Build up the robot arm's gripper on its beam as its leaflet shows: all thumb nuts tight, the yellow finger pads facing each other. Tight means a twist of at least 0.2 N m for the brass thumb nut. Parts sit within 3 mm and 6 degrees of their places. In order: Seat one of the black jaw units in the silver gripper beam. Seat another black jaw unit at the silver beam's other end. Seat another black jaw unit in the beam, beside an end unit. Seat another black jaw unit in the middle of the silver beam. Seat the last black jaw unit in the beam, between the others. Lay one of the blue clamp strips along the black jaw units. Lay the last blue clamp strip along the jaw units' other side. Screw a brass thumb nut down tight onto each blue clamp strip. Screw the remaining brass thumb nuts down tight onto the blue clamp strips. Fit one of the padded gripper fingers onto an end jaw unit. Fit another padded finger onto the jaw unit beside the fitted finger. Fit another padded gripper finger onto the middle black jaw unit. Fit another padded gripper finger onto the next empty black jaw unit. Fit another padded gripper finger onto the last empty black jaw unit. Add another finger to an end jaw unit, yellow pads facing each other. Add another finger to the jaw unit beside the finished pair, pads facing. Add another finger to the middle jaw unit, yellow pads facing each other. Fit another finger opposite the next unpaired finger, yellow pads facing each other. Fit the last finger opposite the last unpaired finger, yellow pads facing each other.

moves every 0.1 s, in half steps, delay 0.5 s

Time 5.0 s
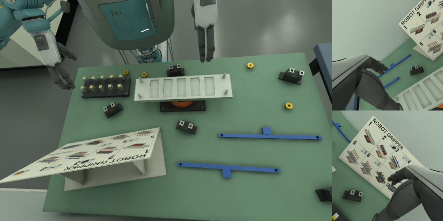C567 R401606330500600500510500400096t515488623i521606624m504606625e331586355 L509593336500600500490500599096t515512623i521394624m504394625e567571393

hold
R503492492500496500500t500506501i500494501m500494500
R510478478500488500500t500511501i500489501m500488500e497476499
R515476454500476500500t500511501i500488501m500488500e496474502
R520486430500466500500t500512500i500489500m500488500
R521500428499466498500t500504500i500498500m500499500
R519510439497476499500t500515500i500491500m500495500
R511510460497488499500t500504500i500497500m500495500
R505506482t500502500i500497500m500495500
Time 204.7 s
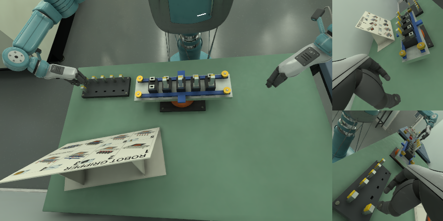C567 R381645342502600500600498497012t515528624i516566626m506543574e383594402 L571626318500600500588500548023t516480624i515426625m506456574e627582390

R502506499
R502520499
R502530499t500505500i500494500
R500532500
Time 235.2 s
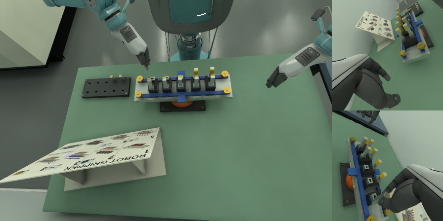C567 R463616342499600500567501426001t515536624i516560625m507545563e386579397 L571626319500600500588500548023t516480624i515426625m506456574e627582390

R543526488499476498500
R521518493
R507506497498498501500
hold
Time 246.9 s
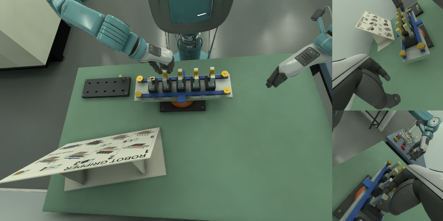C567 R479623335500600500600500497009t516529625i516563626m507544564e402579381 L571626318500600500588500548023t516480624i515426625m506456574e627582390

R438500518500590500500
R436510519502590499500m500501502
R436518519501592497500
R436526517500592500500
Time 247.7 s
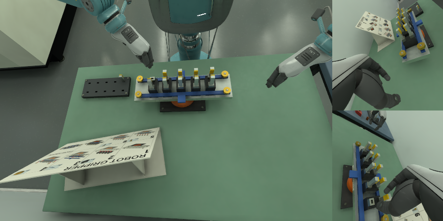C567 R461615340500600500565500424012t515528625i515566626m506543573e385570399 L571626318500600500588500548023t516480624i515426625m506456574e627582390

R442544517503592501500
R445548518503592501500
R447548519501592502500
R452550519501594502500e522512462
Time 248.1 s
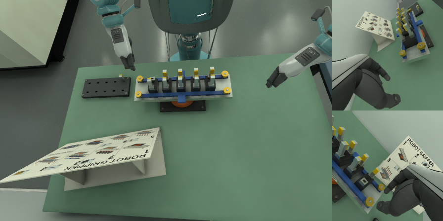C567 R448621344500600499505499400013t515528625i515566626m507544574e382571405 L571626318500600500588500548023t516480624i515426625m506456574e627582390

R456552519503592501500
R462552517503588501500e524516465
R468552516503580501500e520510471
R476544515501562502500e515510480
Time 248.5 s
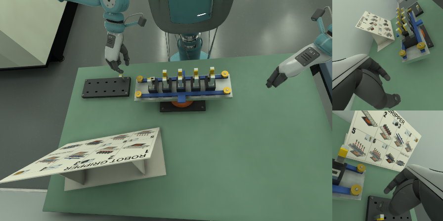C567 R436630348501600500443500418013t515528625i515566626m507544574e384573401 L571626318500600500588500548023t516480624i515426625m506456574e627582390

R486536513501540502500e510514487
R495522509500520500500
hold
R500500500
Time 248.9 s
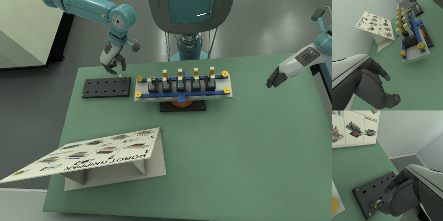C567 R426640351501600500405501470013t515528625i515566626m507544574e388577394 L571626318500600500588500548023t516480624i515426625m506456574e627582390

hold
hold
R500514500
R500528500t500504500i500495500
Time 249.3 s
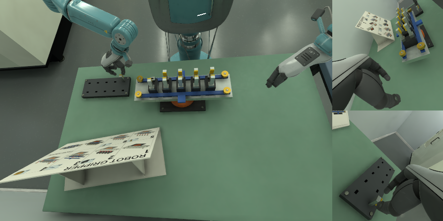C567 R423648354500600500400500502013t515528625i515566626m507544574e391579391 L571626319500600500588500548023t516480624i515426625m506456574e627582390

R500534500t500506500i501492500
R500530500i501492500
R500518500t500505500i501492500
R500506500t500501500i500496499
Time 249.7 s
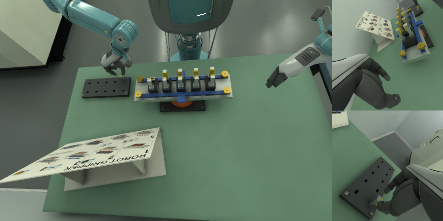C567 R423648354500600500400500502013t515528625i515566626m507544574e391579391 L571626318500600500588500548023t516480624i515426625m506456574e627582390

Rt500504498i501493497m500500499
R500498500t501509497i502490496m500500497
R500494500t501512496i502489496
R500484500m500500497
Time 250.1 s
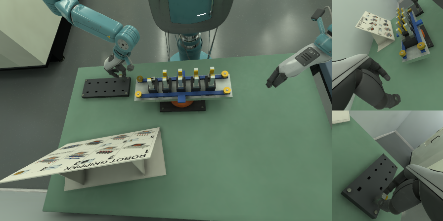C567 R423654354500600500400500502005t515532625i516560626m507544574e391582390 L571626318500600500588500548023t516480624i515426625m506456574e627582390

R500474500m500500497
R502464499501498502500m500500497
R509460496501488502500m500500497
R518458492500472500500e501472502
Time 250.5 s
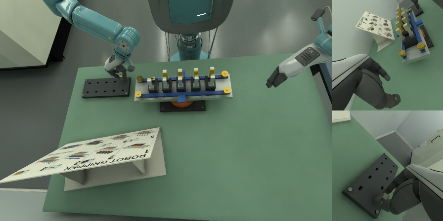C567 R423654354500600500400500502003t515532624i516557626m507544573e391582390 L571626318500600500588500548023t516480624i515426625m506456574e627582390

R526458491500448500500m500500497
R532456488500428500500
R536458487500416500500t502511497m500500497
R539458485500410500500e478478534
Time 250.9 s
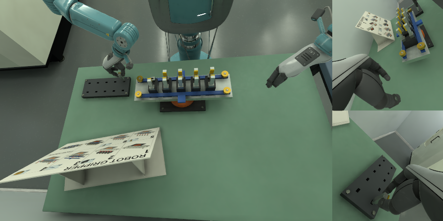C567 R423649354500600500400500502003t515533624i516557626m507544569e391581391 L571626318500600500588500548023t516480624i515426625m506456574e627582390

R541458484500408500500e476480539
R543458483500408500500m500501498e470484546
R542460481502408499500e474492544
R542460481501408497500e475496544
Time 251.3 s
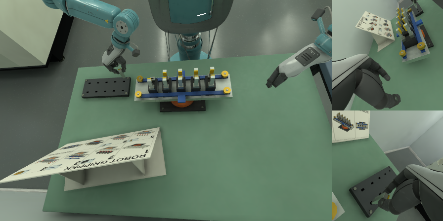C567 R428640352499600500405499468003t515533624i516557626m507544566e390575392 L571626318500600500588500548023t516480624i515426625m506456574e627582390

R544462481499408498500e479502538
R546462480499408498500e485500526
R546468480499408498500e495496513 Le500496500
R543470479501410497500
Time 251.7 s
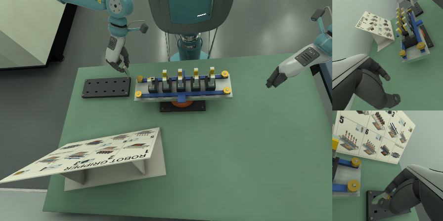C567 R436632349499600500444500417003t515533624i516557626m507545564e385571400 L571626318500600500588500548023t516480624i515426625m506456574e627582390

R542474477501410497500
R544476476499408498500
R545482478499408498500
R540488478500408500500
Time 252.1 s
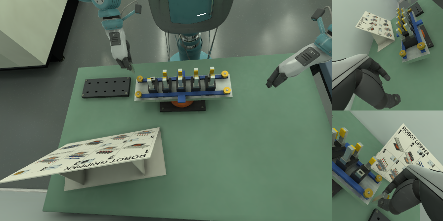C567 R446624345499600500508500400003t515533624i516557626m507545562e381570407 L571626318500600500588500548023t516480624i515426625m506456574e627582390

R537498479500412500500
R531508482499418498500e547512438
R521520488499436498500e538514453
R512526493500458500500
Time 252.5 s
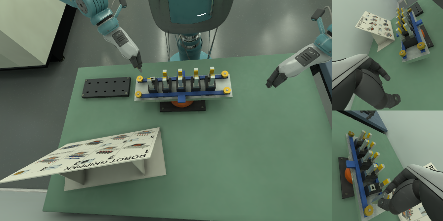C567 R455618341499600500567501426003t515533624i516557626m507545562e383569404 L571626318500600500588500548023t516480624i515426625m506456574e627582390

R505520498500480500500
hold
R500500500498500501500
hold
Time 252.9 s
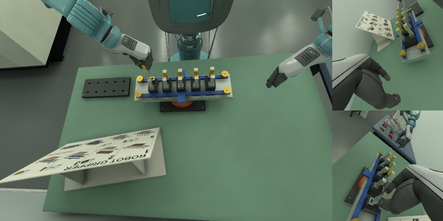C567 R463617336500600501598500479003t515533624i516557626m507545562e391572391 L571626318500600500588500548023t516480624i515426625m506456574e627581390

hold
R500504500
R500508500
R499510498
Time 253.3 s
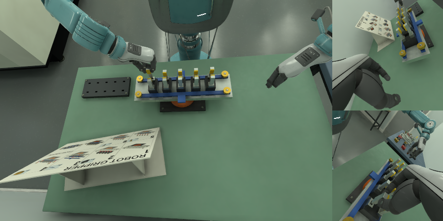C567 R465621336501600501600499498003t515533624i516557626m507545562e395574387 L571626318500600500588500548023t516480624i515426625m506456574e627581390

R499510498
R500510500
R501510502
R500510500
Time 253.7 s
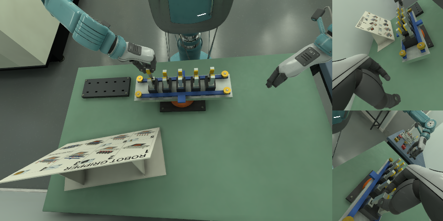C567 R465621335500600500600500498003t515533624i516557626m507545562e395574387 L571626318500600500588500548023t516480624i515426625m506456574e627581390

R500510500
hold
R500502500
hold
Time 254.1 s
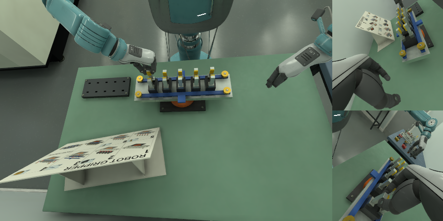C567 R465623335500600500600500498003t515533624i516557626m507545562e395575387 L571626318500600500588500548023t516480624i515426625m506456574e627581390

hold
R500502500t501506499i501495499
R500504500t499500500i500499500
R500504500t500499500i500501500
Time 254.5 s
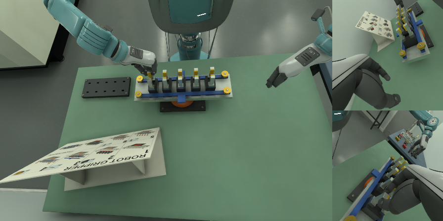C567 R465625335500600500600500498003t515533624i516557626m507545562e395576387 L571626318500600500588500548023t516480624i515426625m506456574e627581390

Rt500498500
R500496500t501498500i500502500
R500490500t500497500i499503500
R500478500t500495499i499508499m500499504
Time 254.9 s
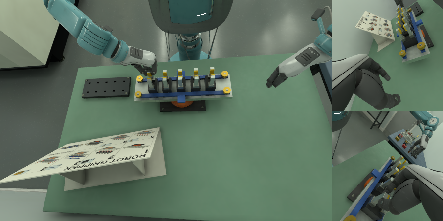C567 R465625335500600500600500498004t515533624i516558626m507545562e395576387 L571626318500600500588500548023t516480624i515426625m506456574e627581390

R498466501t500499500i500503500
R485460506500504500500t500495500i500506500m500499508
R467458515500512500500t500497500i500503500m499500505
R439456529502524499500t500492500i500508499m499501504
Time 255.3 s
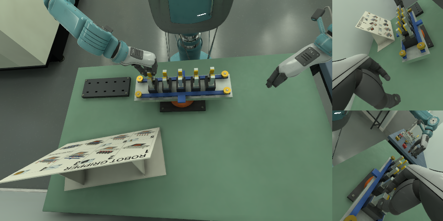C567 R465625335500600500600500498007t515531625i516559626m507545562e395576387 L571626318500600500588500548023t516480624i515426625m506456574e627581390

R414456542500538500500t500488500i500512500m500500502e436486587
R395466555500546500500t500484500i499516500m500500502e430494609
R387478561500550500500t500483500i499517500m500499503e434512623
R387488561502546499500t500482500i500517500e448526621
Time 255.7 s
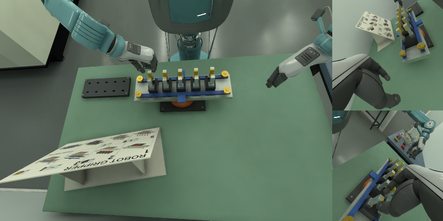C567 R464619336500600500600500497013t515527624i516565626m507544567e394574388 L571626318500600500588500548023t516480624i515426625m506456574e627581390

R395494555502538499500t500484500i500514500
R416496542503522501500t500484498i500516498
R439496529
R467496515501500502500t500495499
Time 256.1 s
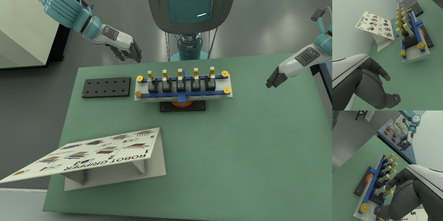C567 R447611344500600499596500473032t515514624i515579626m506544572e382572405 L571626318500600500588500548023t516480624i515426625m506456574e627582390

hold
hold
hold
hold
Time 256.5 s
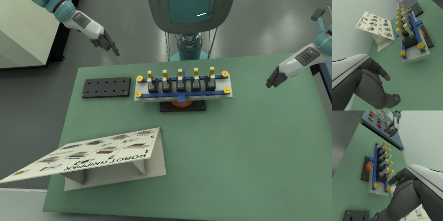C567 R426609355501600500585499448064t515493624i515600625m506543574e373578427 L571626319500600500588500548023t516480624i515426625m506456574e627581390

hold
hold
hold
hold
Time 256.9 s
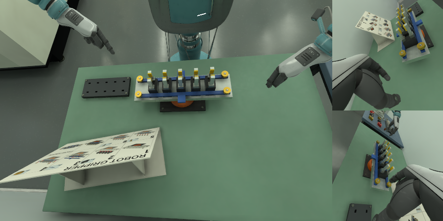C567 R421608357500600500585500448072t515488623i515606624m506543574e373579430 L571626318500600500588500548023t516480624i515426625m506456574e627581390

hold
hold
hold
hold
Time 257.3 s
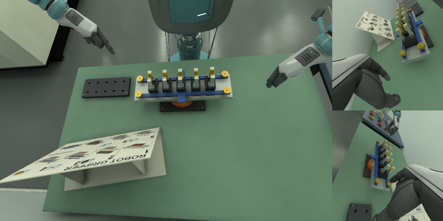C567 R421608357500600500585500448072t515488623i515606624m506543574e373579430 L571626318500600500588500548023t516480624i515426625m506456574e627581390

hold
hold
hold
hold
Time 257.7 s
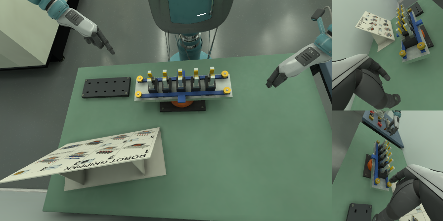C567 R421608357500600500585500448072t515488623i515606624m506543574e373578430 L571626318500600500588500548023t516480624i515426625m506456574e627581390

done
